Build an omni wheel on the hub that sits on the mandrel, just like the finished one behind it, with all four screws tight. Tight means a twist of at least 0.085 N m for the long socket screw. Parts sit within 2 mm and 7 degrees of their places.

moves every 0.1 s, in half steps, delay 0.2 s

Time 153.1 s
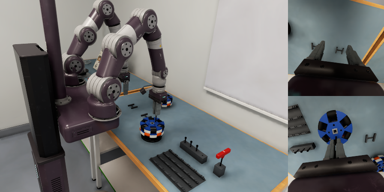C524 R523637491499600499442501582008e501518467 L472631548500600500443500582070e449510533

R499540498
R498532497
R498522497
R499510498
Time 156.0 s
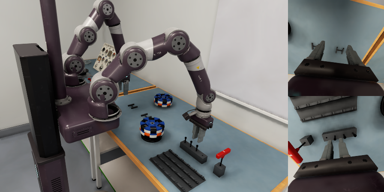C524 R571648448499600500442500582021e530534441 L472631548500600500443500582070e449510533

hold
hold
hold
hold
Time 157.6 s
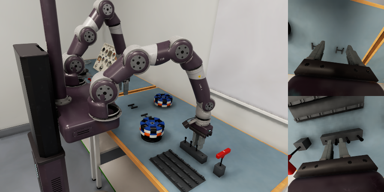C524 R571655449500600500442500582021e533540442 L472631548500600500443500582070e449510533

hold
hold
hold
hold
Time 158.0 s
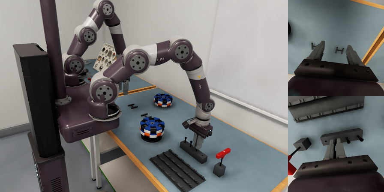C524 R571655449500600500442500582008e533539441 L472631548500600500443500582070e449510533

hold
R498476501
R498456501
R497446499
R494446501
R485440511
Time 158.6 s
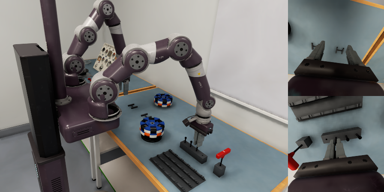C524 R571650449501600500442500582008e530534441 L472631548500600500443500582070e449510533

R472434523
R441434543
R415440565
R398452576
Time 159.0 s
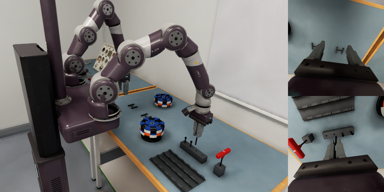C524 R567637452501600500442500582008e522523443 L472631548500600500443500582070e449510533

R392466580
R390476581
R392480582
R391484583
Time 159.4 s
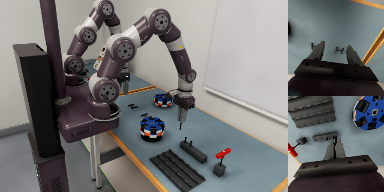C524 R546628468502600500442501582008e506513451 L472631548500600500443500582070e449510533

R393490579
R403502572
R421516559501502502500
R451524535
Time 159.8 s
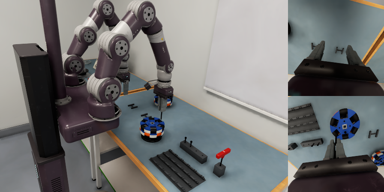C524 R521625487501600500442501582008e494510459 L472631548500600500443500582070e449510533

R480524514502500503500
R494516501
hold
hold
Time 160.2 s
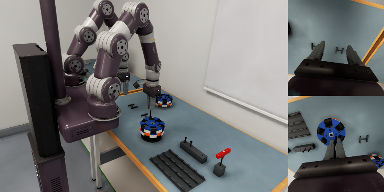C524 R515630492500600500443500582008e493513464 L472631549500600500443500582070e449510533

hold
hold
hold
hold
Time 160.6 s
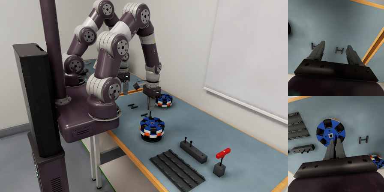C524 R515630492500600500443500582008e493513464 L472631549500600500443500582070e449510533

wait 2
R499512498499500498500
R499526498
R499526498
R500518500
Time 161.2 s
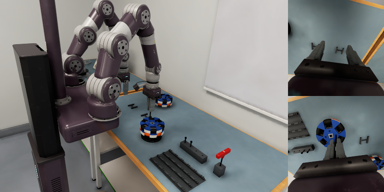C524 R515633492500600499443501582008e494515466 L472631548500600500443500582070e449510533

R499508498
hold
hold
hold
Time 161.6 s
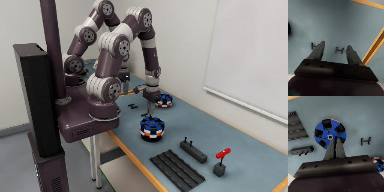C524 R515636492500600500443500582008e495516467 L472631549500600500443500582070e449510533

hold
hold
R499500498
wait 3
R499518498
R499536498
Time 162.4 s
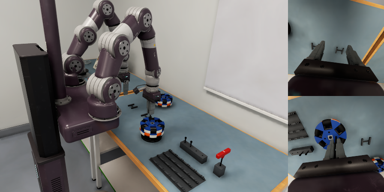C524 R515636492500600500443500582008e495516467 L472631548500600500443500582070e449510533

R499544498
R499540498
R499532498e517522522 Le499500498
R499520498
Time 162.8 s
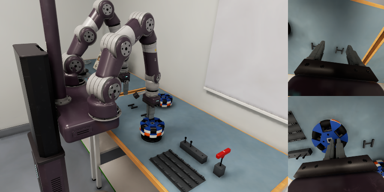C524 R515645492500600499443501582008e499523472 L472631549500600500443500582070e449510533

R499510498
hold
hold
hold
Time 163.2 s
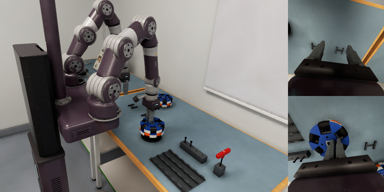C524 R515648492500600500443500582008e501524474 L472631548500600500443500582070e449510533

R499500498500500500510
hold
hold
hold
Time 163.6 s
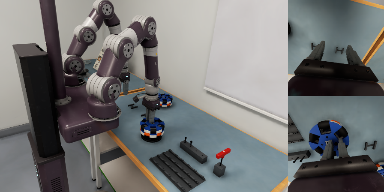C524 R515648492500600500443500582018e501525474 L472631549500600500443500582070e449511533

R499488498
R499470498
R514464488500500500503
R540474470
R570488449
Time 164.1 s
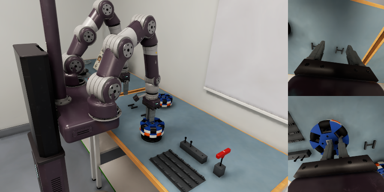C524 R515644492500600500443500582018e499521471 L472631549500600500443500582070e449510533

R593494433
R606496423
R610496419
R610496419499500498500
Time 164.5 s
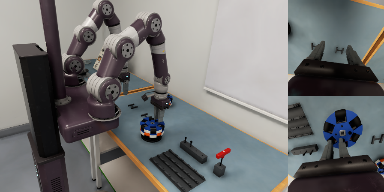C524 R531641481500600500443500582021e510521461 L472631549500600500443500582070e449511533

R611498420
R603508425499500498500
R586526437
R558534456
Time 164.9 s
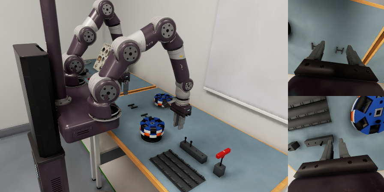C524 R555641464499600501443499582021e522526449 L472631548500600500443500582070e448510533

R528532480
R506520494
R498508501
hold
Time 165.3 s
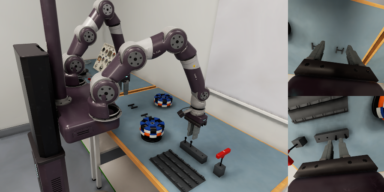C524 R566648456499600500443499582021e528533446 L472631548500600500443500582070e448510533

hold
hold
R497516499
R497532502
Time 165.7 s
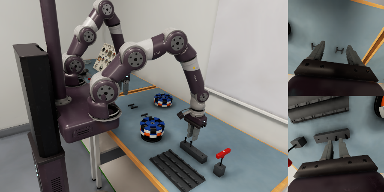C524 R566648456500600500443500582021e528533446 L472631548500600500443500582070e449510533

R498532501
R498522501
R497512499
hold
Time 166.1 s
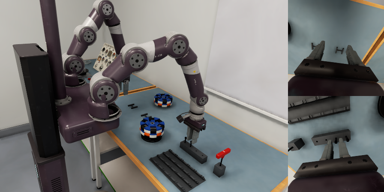C524 R566654457500600500443500582021e531538447 L472631548500600500443500582070e449510533

hold
R497498499500500500478
hold
hold
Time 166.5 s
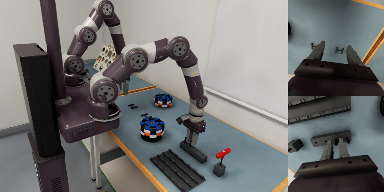C524 R565655457500600500443500582021e531538447 L472631548500600500443500582070e448510533

hold
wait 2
R498476501
R498454501
R497446499
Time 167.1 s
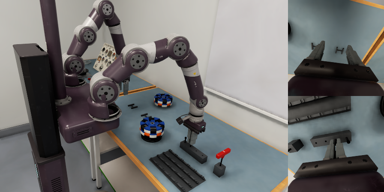C524 R565655456500600500443500582008e530537447 L472631548500600500443500582070e448510533

R496450500
R487448505
R473444513
R446442526
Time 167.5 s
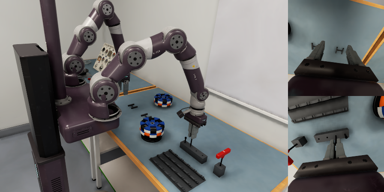C524 R565644457500600500443500582008e525529446 L472631548500600500443500582070e449510533

R420444541
R404452550
R396462552
R395472553
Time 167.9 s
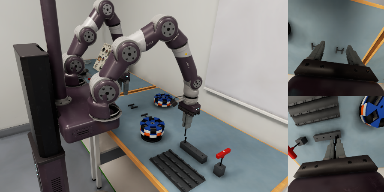C524 R552633464501600500443501582008e512517449 L472631548500600500443500582070e449510533

R397476554
R395480553
R396486552501500502500
R412502543
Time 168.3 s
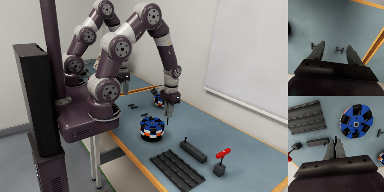C524 R531627475501600499443501582008e498510454 L472631548500600500443500582070e449511533

R435516532
R464522518
R485520506
R496512500
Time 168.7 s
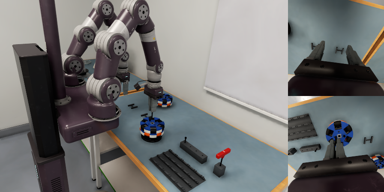C524 R514628484501600499443501582008e492510459 L472631549500600500443500582070e449511533

hold
hold
hold
hold
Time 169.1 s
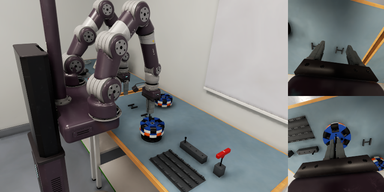C524 R514630484500600500443500582008e492511460 L472631548500600500443500582070e449510533

hold
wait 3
R496506498
R496512498501500502500
R496514498
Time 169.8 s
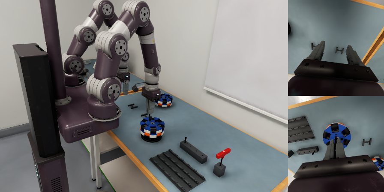C524 R514630484500600500443500582008e493511460 L472631548500600500443500582070e449510533

R498514497
R499516498
R499516498
hold
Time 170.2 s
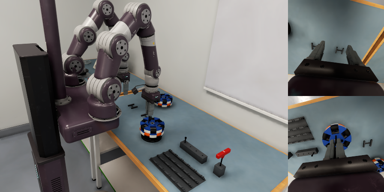C524 R513634484499600500443499582008e495513462 L472631548500600500443500582070e449511533

R499502498
hold
hold
R499516498
R499534498
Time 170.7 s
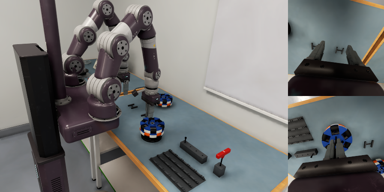C524 R513636484499600500443499582008e495514463 L472631548500600500443500582070e449510533

R500544500
R497542499500500500500
R497532499
R499520498
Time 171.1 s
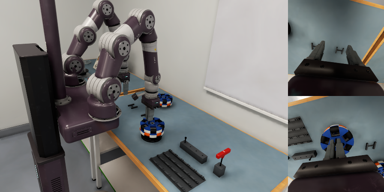C524 R513643484499600500443499582008e500521468 L472631549500600500443500582070e449511533

R498510497
hold
hold
hold
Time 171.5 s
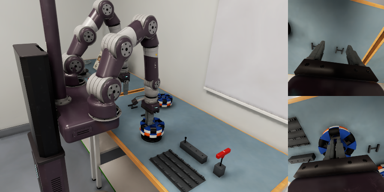C524 R513648484499600500443499582008e501523470 L472631549500600500443500582070e449510533

R499498498500500500510
hold
hold
hold
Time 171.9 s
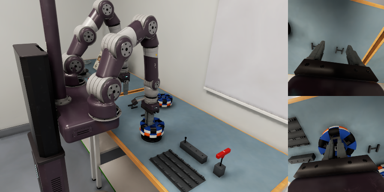C524 R513648484499600500443499582018e501523470 L472631548500600500443500582070e449510533

R500488500
R499470498
R510462494500500500503
R532470484
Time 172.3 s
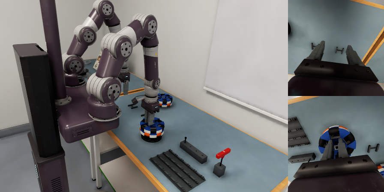C524 R513645484499600500443499582018e500521468 L472631549500600500443500582070e449510533

R562482472
R588492461
R606498456499500498500
R611500453
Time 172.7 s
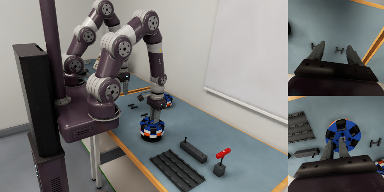C524 R525640479498600500443499582021e505519461 L472631549500600500443500582070e449511533

R608502452
R608504452
R595516457
R572530466
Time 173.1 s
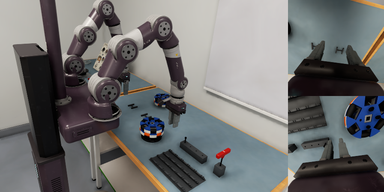C524 R549641469499600500443499582021e517524453 L472631548500600500443500582070e448510533

R544536480500500496500
R518530492
R501518497
hold
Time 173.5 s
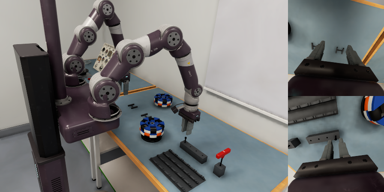C524 R560648464499600500442500582021e525531451 L472631548500600500443500582070e448510533

hold
R498500501500500500500
hold
hold
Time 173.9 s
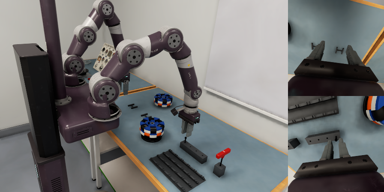C524 R560648464500600500443500582021e525532451 L472631548500600500443500582070e448510533

hold
hold
R497496499
hold
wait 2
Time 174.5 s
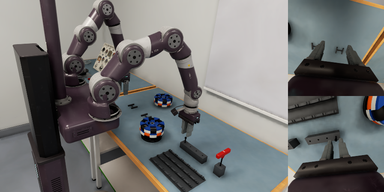C524 R560648464500600500442500582021e525532451 L472631548500600500443500582070e449510533

R497514499
R497530499
R498532501
R498524501
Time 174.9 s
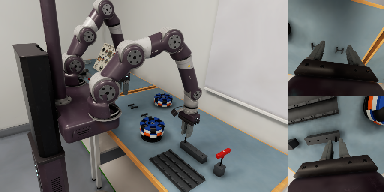C524 R560652464500600500442500582021e526534452 L472631548500600500443500582070e448510533

hold
R497502499
hold
R499498498500500500478
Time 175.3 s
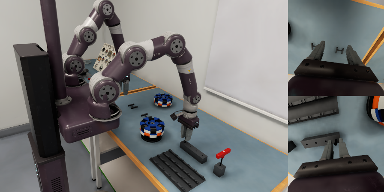C524 R560655465500600500442500582021e528537452 L472631548500600500443500582070e448510533

hold
hold
hold
hold
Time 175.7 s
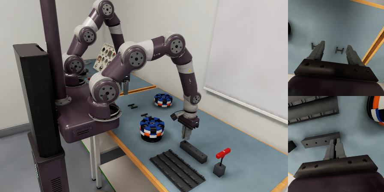C524 R560655464500600500442500582008e528537452 L472631548500600500443500582070e448510533

hold
R497478499
R497456499
R498446501
R494448501
R482442508
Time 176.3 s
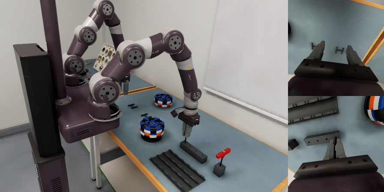C524 R560648464500600500443500582008e525532451 L472631548500600500443500582070e449510533

R463436516
R433434531
R403436544
R385446552
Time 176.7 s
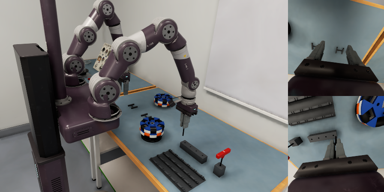C524 R552635468501600500443500582008e515521452 L472631548500600500443500582070e449510533

R381460554
R393480550e442470524 Le499500498
R410498540
R444514523
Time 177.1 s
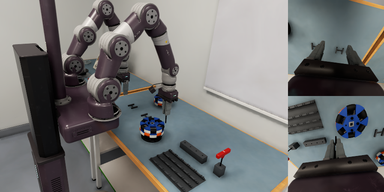C524 R529626479501600500443501582008e498511456 L472631548500600500443500582070e448511533

R475520509
R492514502
R497504499
hold
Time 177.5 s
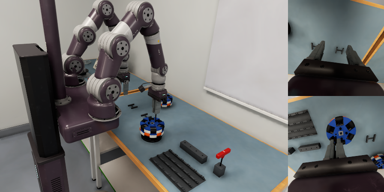C524 R521630483500600500443500582008e497512459 L472631549500600500443500582070e448511533

hold
hold
hold
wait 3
R498506497499500503500
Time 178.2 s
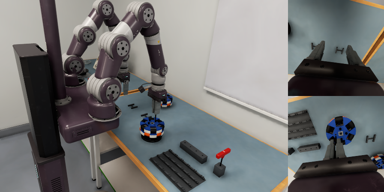C524 R521630483500600500442500582008e497512459 L472631548500600500443500582070e448511533

R498514497501500506500
R498516497
R499516498
R497516499
R497516499
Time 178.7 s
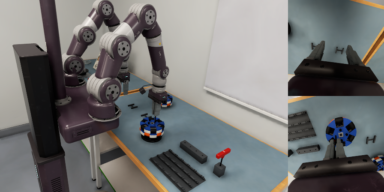C524 R521633482497600501443498582008e500514460 L472631548500600500443500582070e448511533

hold
R499502498
hold
hold
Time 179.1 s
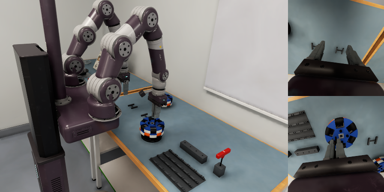C524 R521636482497600501443498582008e501516462 L472631548500600500443500582070e448511533

R499516498
R499534498
R499544498
R499542498
R497532499
